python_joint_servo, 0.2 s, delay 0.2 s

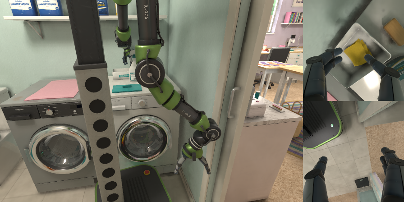R joints 21 -6 57 0 -86 0, 254 -286 671, 7 -3 -100, 94 -34 8, 126, tips 0 -75 146, 12 74 147, -12 74 147. L joints 82 30 65 21 -113 35, 191 779 974, 2 27 -96, 43 -87 -24, 53, tips 0 36 146, 12 -35 147, -12 -35 147. Torso joints 777. Base. Camera -101 -761 1282, 29 87 -41, 95 -33 -2
right.servo_j([0.358, -0.105, 0.989, -0.007, -1.505, -0.005])
right.gripper.move(0.126)
right.move_thumb(0.000, -0.075, 0.146)
right.move_index(0.012, 0.074, 0.147)
right.move_middle(-0.012, 0.074, 0.147)
left.servo_j([1.437, 0.521, 1.134, 0.374, -1.964, 0.619])
left.gripper.move(0.053)
left.move_thumb(0.000, 0.036, 0.146)
left.move_index(0.012, -0.035, 0.147)
left.move_middle(-0.012, -0.035, 0.147)
torso.move(0.777)
base.move(0.000, 0.000, 0.000)

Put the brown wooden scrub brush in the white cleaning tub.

left.servo_j([1.367, 0.513, 1.153, 0.191, -1.986, 0.329])
left.gripper.move(0.054)
